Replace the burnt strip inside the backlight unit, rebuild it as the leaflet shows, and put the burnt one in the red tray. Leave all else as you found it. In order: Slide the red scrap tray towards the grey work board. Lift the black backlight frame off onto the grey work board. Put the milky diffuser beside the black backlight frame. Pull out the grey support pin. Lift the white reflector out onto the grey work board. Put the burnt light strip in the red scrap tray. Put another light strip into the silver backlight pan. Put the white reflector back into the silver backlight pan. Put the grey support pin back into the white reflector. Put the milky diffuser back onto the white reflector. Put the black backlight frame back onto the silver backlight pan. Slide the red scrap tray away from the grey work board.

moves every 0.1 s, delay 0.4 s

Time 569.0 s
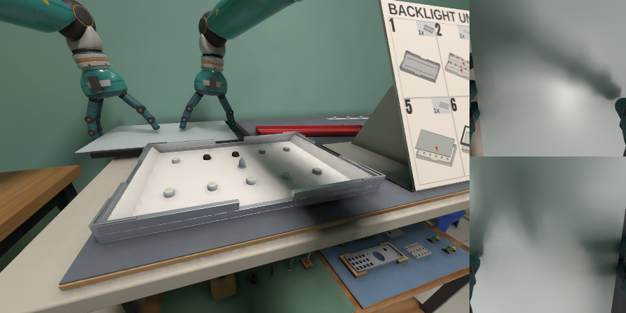C527 R483530368487599497596514524126t500425645i512572648m488572647e538460314 L427531354513599505596486525126t500575645i512429647m488429648e408467278 E486526

R531500475500500498500t500511500i500492499m500491499e545478501 L546500480499510504500t500489500i500510499m500509499
R532501474500500498500t500508499i500491499m500490499e542480498 L548500479499510503500t500492499i500511499m500510499
R532500473500500498500t500507500i500490499m500489500 L547500478499510503500t500493500i500511500m500511500e507493504
R531499473500500498500t500506500i500490500m500488500 L548500478499510503500t500494500i500512500m500512500
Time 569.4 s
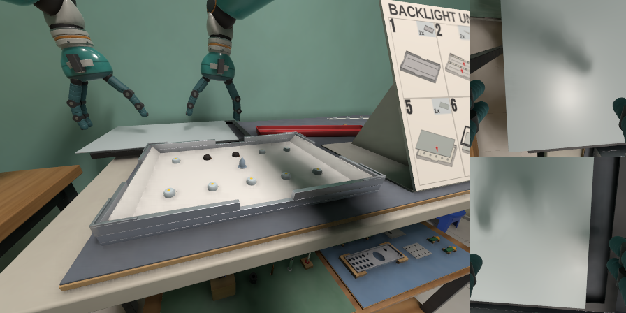C527 R489520368487599498596513524120t500429646i512566648m488566648e547451315 L426521351513599505597486522119t500571646i512434647m488434648e404462275 E486526

R531500474499500497500t500507500i500489499m500488496 L548500479499510503500t500493500i500512500m500512500
R531501474t500507500i500488495m500488493 L548500479499510503500t500493500i500505500m500505500
R531500474500500498500t500508500i500488492m500487487 L547499479499510503500t500492500i500505500m500505500
R531500474500500497500t500508499i500486485m500488487 L548500478499510503500t500491500m500503500
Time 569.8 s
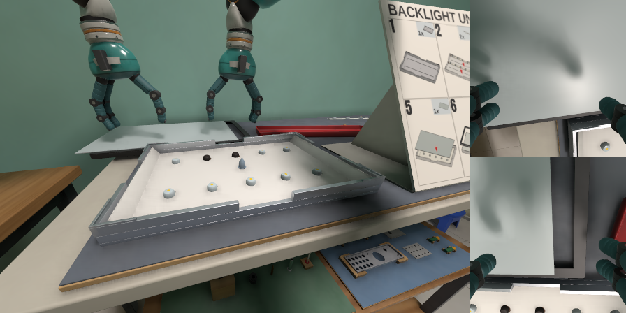C527 R503520356490600499597510524095t500442646i512555647m488553646e566442314 L446521342508600502599492507094t500558646i512447646m488446646e405460276 E486526

R530500474t500509496i500489488m500489491 L547500479499510503500t500501500m500502500
R531500474500500498500t500509492i500490492m500490496 L548500479499510503500t500490499i500512499m500511499
R531500475500500497500t500509489i500490497m500491499e527492485 L548500479499509503500t500497500i500501500m500501500
R531500474500500497500t500512487i500494499m500494499e526494484 L548500478500510503500
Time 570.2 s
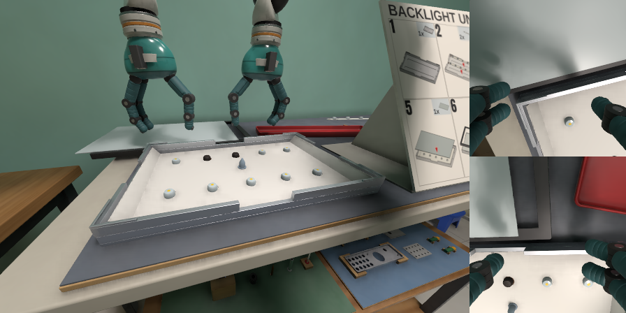C527 R517520345493600499597507524073t500449646i512540643m488538640e581437310 L467521332503600500600497492077t500550646i512456647m488456647e413458280 E486526

R530500474500500498500t500510491i500494500m500495500e528496482 L547500478500510503500t500499500
R530501475500500498500t500509495i500495500m500497500e527498482 L545500479499509503500
R519499485t500506499 L529499487499506502500t500499500
R506500495t500506500
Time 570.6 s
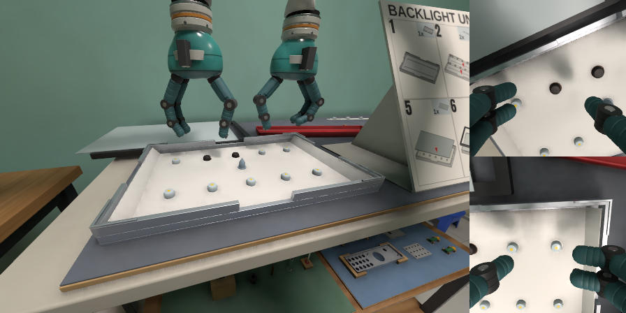C527 R530521333497600500597503524048t500461639i512527631m488525631e594434303 L488521323498600499597502477062t500543645i512464646m488463646e426457285 E486526

R500501499499500499500t500504500i500500499
Rt500505499i500498499m500498499 L499500501
Rt500502500i500500499m500500499
Rt500502499i500498500m500498499
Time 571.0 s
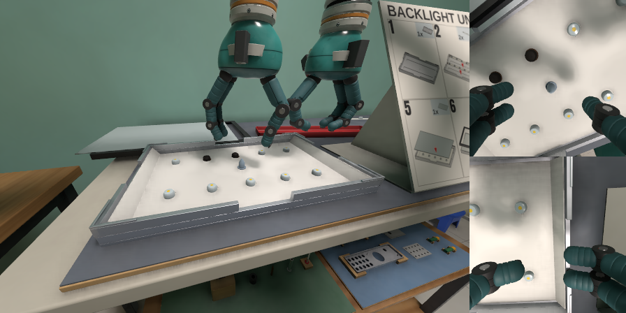C527 R542520324499600501597501524031t500472630i512521631m488521631e605432296 L506521315493600499593506465066t500542645i512460647m488459647e441456287 E486526

Rt500505498i500496499m500496499
Rt500501500i500501501m500500501
Lt500497500i500503500m500503500
L500502500t500488500i500512500m500512500
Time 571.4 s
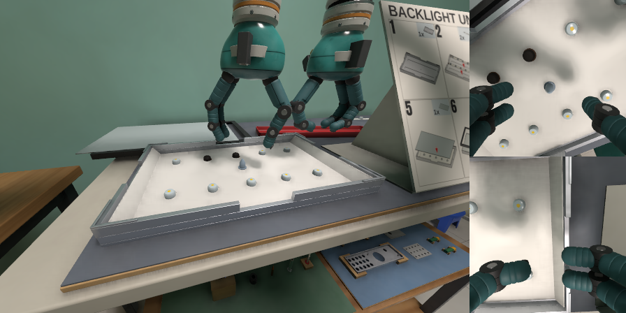C527 R542521323500600500597500524025t500477629i512519630m488520630e605432296 L506521315493600499593506465066t500542646i512459647m488459647e442457287 E486526

Rm500502500 L500505500
L500506500t500488500i500512500m500512500
L500506500t500488500i500512500m500512500
L500506500t500496500i500502500m500502500
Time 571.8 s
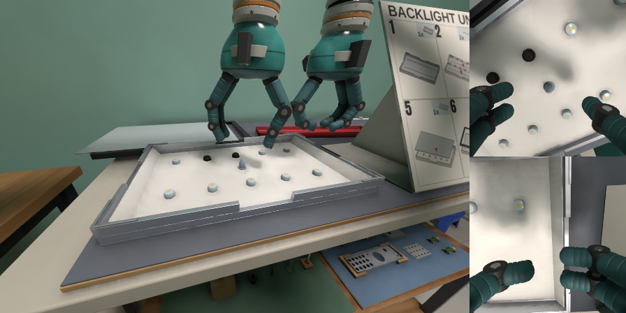C527 R542521323500600500597500524022t500480629i512519630m488518631e605432296 L506521315493600499593506465065t500542646i512460647m488459647e442457287 E486526

L500505500t500487496i500510497m500510497
L500505500t500495500i500505500m500505500
L500506500i500504500
L500506499i500502501m500502501
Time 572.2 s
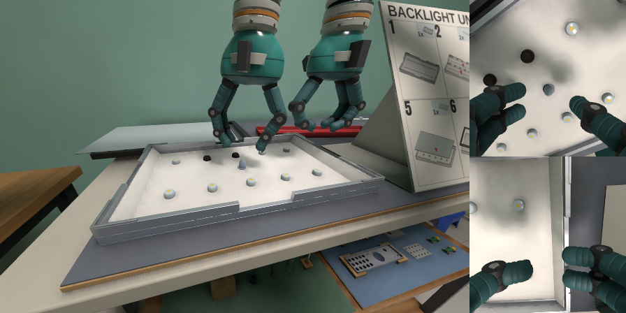C527 R542521323500600500597500524024t500479630i512520631m488520631e605432296 L506524315493600498593506465038t500528646i512473647m488473647e442458287 E486526

L500506499t500489497i500508498m500508498
L500506500t500501500i500501500m500501500
L500506500t500502500
L500506500
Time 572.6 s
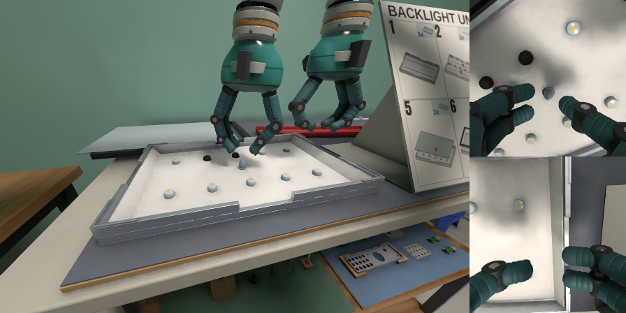C527 R542521323500600500597500524024t500479630i512520631m488520631e605432296 L506526315493600499593506465023t500520645i512480646m488480646e442459287 E486526

L500507500
L500508500
L500508500
L500505500
